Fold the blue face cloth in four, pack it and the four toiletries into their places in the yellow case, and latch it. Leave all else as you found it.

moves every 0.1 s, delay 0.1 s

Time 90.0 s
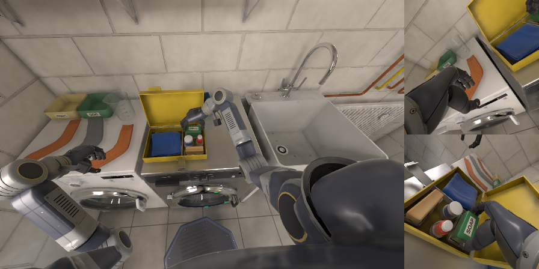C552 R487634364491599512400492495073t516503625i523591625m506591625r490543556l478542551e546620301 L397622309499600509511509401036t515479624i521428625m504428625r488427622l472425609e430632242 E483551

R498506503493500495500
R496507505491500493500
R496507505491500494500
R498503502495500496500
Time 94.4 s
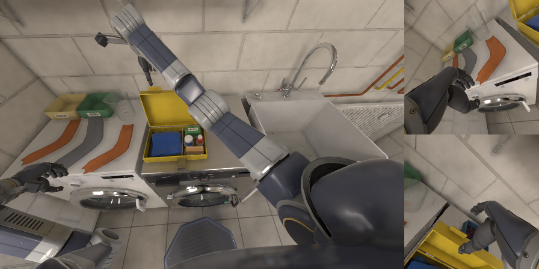C552 R443576390499600508491492599091t515494624i524600625m506600625r490540566l478539560e503564317 L371622292497600508529509405036t515479624i521428625m504428625r488427622l472425609e423630242 E483551

R502530502
R502524501
R502513500
R501504499
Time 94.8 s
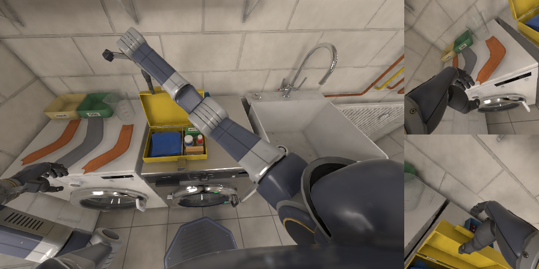C552 R443587391499600509495491599091t515494624i524600625m506600625r490540566l478539560e503570316 L371622292497600508529509405036t515479624i521428625m504428625r488427622l472425609e423630242 E483551

hold
hold
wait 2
R503499500
R504499500 L502499500
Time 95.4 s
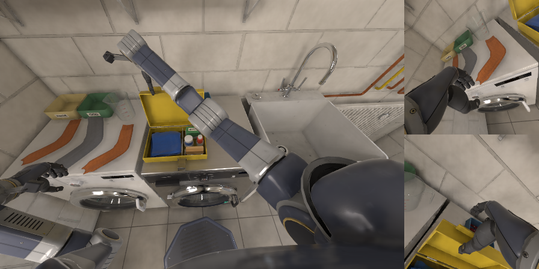C552 R443588391499600509494491599091t515494624i524600625m506600625r490540566l478539560e503570317 L371622292497600508529509405036t515479624i521428625m504428625r488427622l472425609e423630242 E483551

hold
hold
hold
R502499495501500500500t500509500i500492500m500492500 L501499499
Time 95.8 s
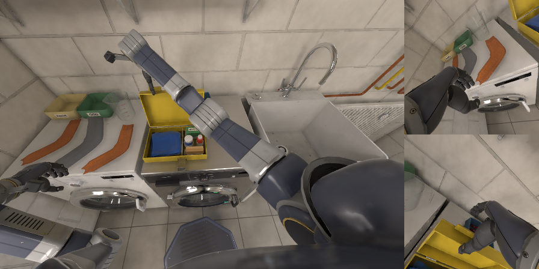C552 R443588392499600509494491599091t515494624i524600625m506600625r490540566l478539560e503571317 L371622292497600508529509405036t515479624i521428625m504428625r488427622l472425609e423630242 E483551

R502498491502500500500t500513500i500488500m500488500
R502498489t500512500i500489500m500488500
R501499489501500500500t500512500i500489500m500488500
R501499489502500500500t500513500i500488500m500488500
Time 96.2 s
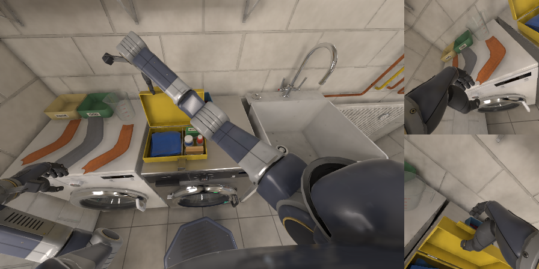C552 R443587388499599511494489599067t515506624i524588625m506588625r490540566l478539560e504574317 L371622292497600508529509405036t515479624i521428625m504428625r488427622l472425609e423630242 E483551

R502498487502500500500t500513500i500489500m500488500e505508501
R503496480504500500500t500510500i500488500m500488500
R503496471506500501500t500509500i500488500m500488500
R504498461508500501500t500509500i500488500m500489500
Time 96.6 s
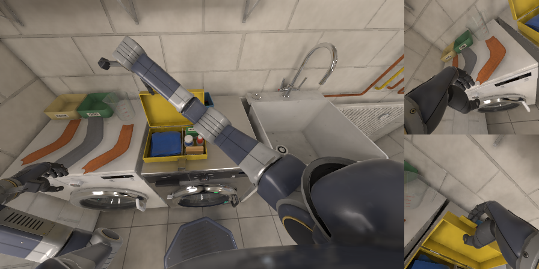C552 R443586381499599516494484598038t515520624i524573626m506574626r490540566l478539560e506579317 L371622292497600508529509405036t515479624i521428625m504428625r488427622l472425609e423630242 E483551

R504503454508500500500t500509500i500494500m500502500
R504510450508500500500t500503500i500496500
R504517450509500500500m500503500
R503524452509500499500t501502499i500495499m500494499r500500499l500500499e509530487
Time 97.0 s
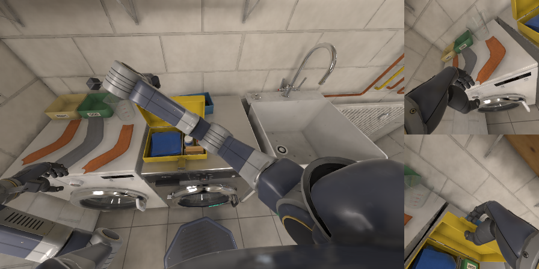C552 R444585363497595532495468594026t515528624i524567626m506573625r490540566l478539560e509591314 L371622292497600508529509405036t515479624i521428625m504428625r488427622l472425609e423630243 E483551

R503530455508500499500t501509497i499493498m500490498r500500497l501500498e509528486
R503537458507500499500t502515495i499492498m500489497l501501497e509530483
R503541462508501498500t501513496i500498500r500500497e510530482
R503538465510501499500m499495499r500500497l501500497e511527482
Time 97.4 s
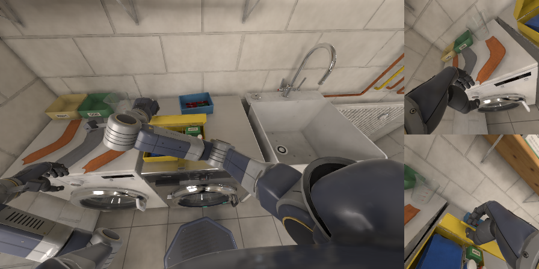C552 R445596344496589546495454588007t516538621i523557623m506562623r490540564l479539557e513604308 L371622293497600508529509405036t515479624i521428625m504428625r488427622l472425609e423630243 E483551

R504537464510500500500t500505499i500497500r500500497l500500498e512525481 L502498498500500500500
R504542470509500500500i500498500r500500497l500500498e514524481
R503543477509501500500t500504499i500498500r500500497l500500498e514525477 L501499500
R502542484508501500500t500503499i500501501m501501501l500501498e514524474
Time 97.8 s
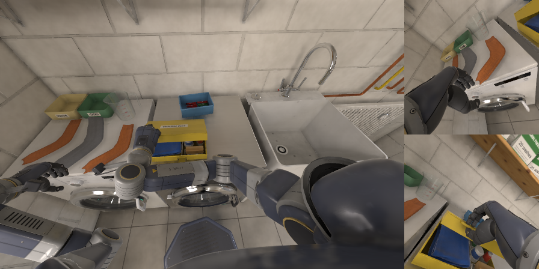C552 R446612330496580560496440580006t516536622i523555623m505559622r490540560l479539555e518615300 L371622292497600508529509405036t515479624i521428625m504428625r488427622l472425609e423630244 E483551

R502538489508500500500t500502500m501503502r500501498l500501498
R503532493506500500500t500502500i501504502m501504503
R503526497505501500500t499501500m500505503r499502500l500501500
R503521499504501500500t499501500i501505502r499501502l500500502
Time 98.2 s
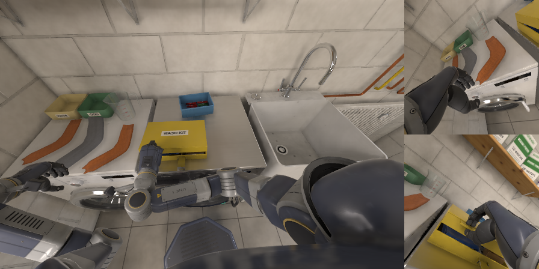C552 R446627323495572569496431572010t516532624i523555623m506558623r490541558l478541553e524624290 L371622293497600508529509405036t515479624i521428625m504428625r488427622l472425609e423630243 E483551

R502518500503501500500r500500503
R502511502t499501500m500505502r500500503l501499503
Rt500501500r500500503
R502503504500500499500l501499502
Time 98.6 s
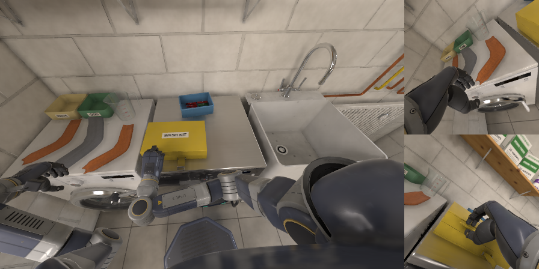C552 R446631323495570571497429570012t515532624i523557624m506560623r490541561l479540555e525625289 L371622292497600508529509405036t515479624i521428625m504428625r488427622l472425609e423630244 E483551

R502502504t500499500r500499502l500499502
hold
R502502502r500500501l500500501
R503501491t500497500i501506501m500506502r500500501l500500501
R506500480499501500500t500492500i501512501m500511502r500500502l500500501e499507485
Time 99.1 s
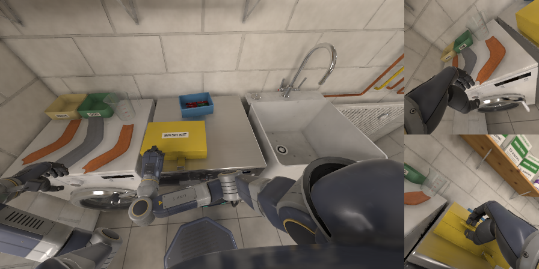C552 R446632322495570571496429570013t515531624i523558624m506561624r490540564l479539558e525625289 L371622292497600508529509405036t515479624i521428625m504428625r488427622l472425609e423630243 E483551

R516501477499506500500t500489500i501513500m500512500l500500502e502512476
R527503481498511500500t500490500i500512500m500509500r500500502e505512473
R536505487498515500500r500500501e510512472
R542506492498517500500e513511473
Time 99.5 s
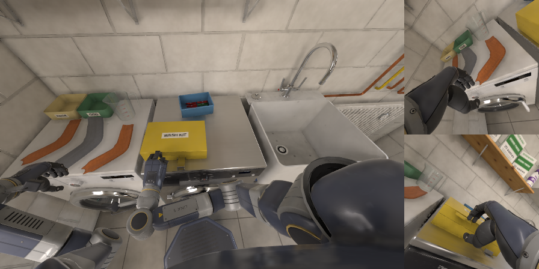C552 R453632314501572570502430572037t515521624i524572625m506574625r490540566l478539560e526629279 L371622292497600508529509405036t515479624i521428625m504428625r488427622l472425609e423630243 E483551

R539507495497516500500e511508476
R532507497498515500500e508507474
R524509504499511499500e509505478
R518511514
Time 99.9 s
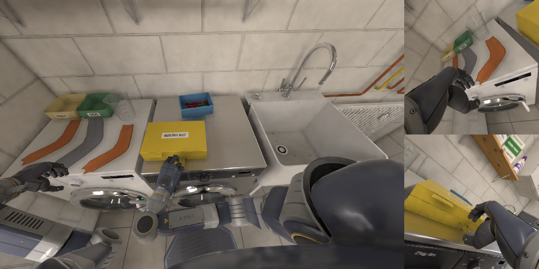C552 R469635311517574565520433572042t515518624i524575625m506575625r490540566l478539560e531633267 L371622292497600508529509405036t515479624i521428625m504428625r488427622l472425609e423630243 E483551

R512500518
R506486516
R502477515t500502500
R500474517
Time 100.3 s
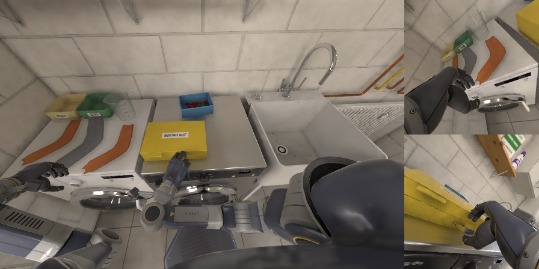C552 R475636317521574564522433571043t515517624i524575625m506575625r490540566l478539560e535634265 L371622292497600508529509405036t515479624i521428625m504428625r488427622l472425609e423630243 E483551

R500478518t500503500
R500485518
R501491516t500504500
R501495513
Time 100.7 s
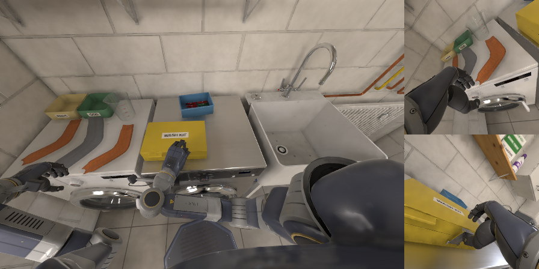C552 R474626326521574564522433571043t515517625i524575625m506575625r490540566l478539560e532633268 L371622292497600508529509405036t515479624i521428625m504428625r488427622l472425609e423630243 E483551

R501497507
Rt501501500
hold
hold
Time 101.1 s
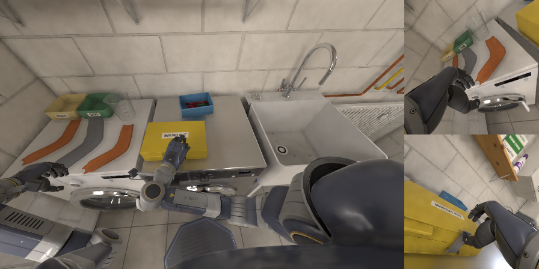C552 R474625329521574564522433571043t514517625i524575625m506575625r490540566l478539560e531633269 L371622292497600508529509405036t515479624i521428625m504428625r488427622l472425609e423630243 E483551

R501493492t502496499i500506500m500506500
R502484485t502486499i500514500m500515500
R504474487t501479499i500519500m500520500
R509468494499500500500t499484500
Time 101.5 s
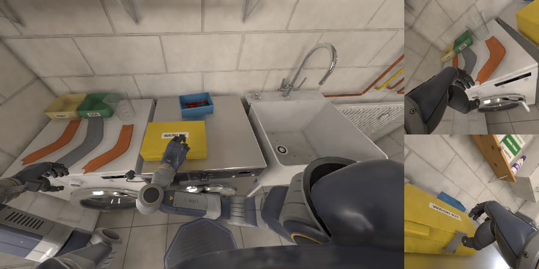C552 R475621325520574564522433571060t516510624i524585625m506585625r490540566l478539560e530633268 L371622292497600508529509405036t515479624i521428625m504428625r488427622l472425609e423630243 E483551

R517472501496495501500
R526480506492490502500
R533484508491487502500
R536485508491486501500
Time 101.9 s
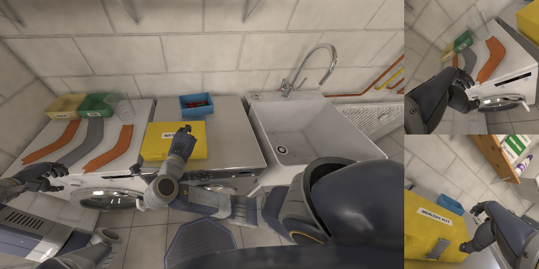C552 R484609326511581558513441580083t515497624i524595625m506596625r490540566l478539560e535634267 L371622292497600508529509405036t515479624i521428625m504428625r488427622l472425609e423630243 E483551

R535486508491487501500
R532486508492488501500
R525489507494490501500
R518493504496493501500
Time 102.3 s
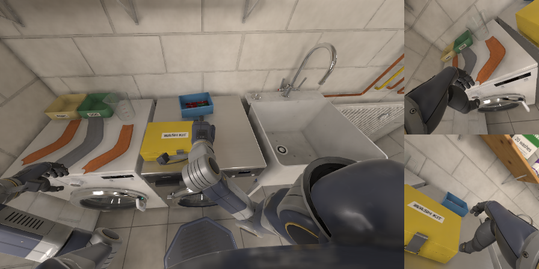C552 R496604329501587549500451587083t515497624i524595625m506596625r490540566l478539560e539635264 L371622292497600508529509405036t515479624i521428625m504428625r488427622l472425609e423630243 E483551

R510496502
R504498500
hold
hold
hold
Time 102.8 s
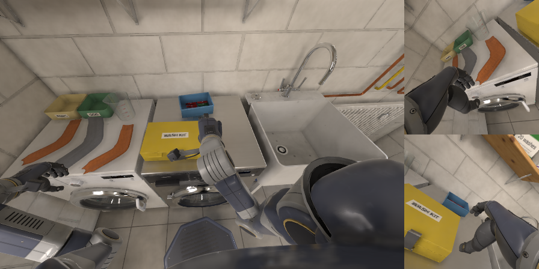C552 R499603330498588547497453588083t515497624i524595625m506596625r490540566l478539560e540635263 L371622292497600508529509405036t515479624i521428625m504428625r488427622l472425609e423630243 E483551

hold
hold
R500500499
hold
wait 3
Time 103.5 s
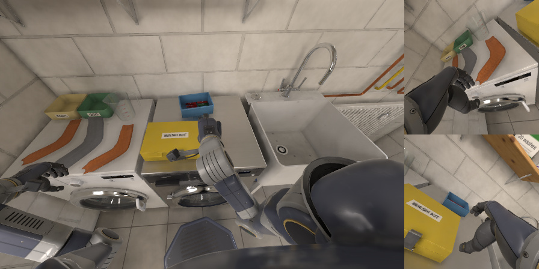C552 R499603330498588547497453588083t515497624i524595625m506596625r490540566l478539560e540635263 L371622292497600508529509405036t515479624i521428625m504428625r488427622l472425609e423630243 E483551

hold
hold
hold
hold
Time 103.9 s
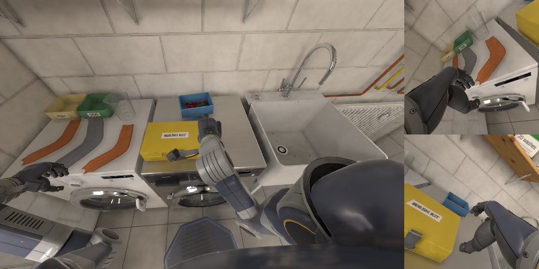C552 R499603330498588547497453588083t515497624i524595625m506596625r490540566l478539560e540635263 L371622292497600508529509405036t515479624i521428625m504428625r488427622l472425609e423630243 E483551

hold
hold
hold
hold
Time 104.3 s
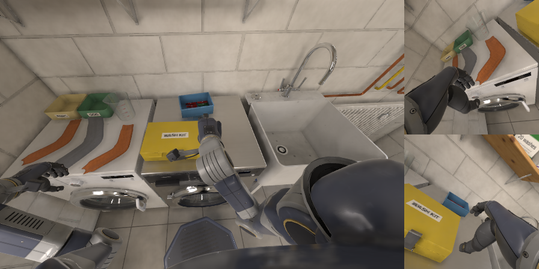C552 R499603330498588547497453588083t515497624i524595625m506596625r490540566l478539560e540635263 L371622292497600508529509405036t515479624i521428625m504428625r488427622l472425609e423630243 E483551

done
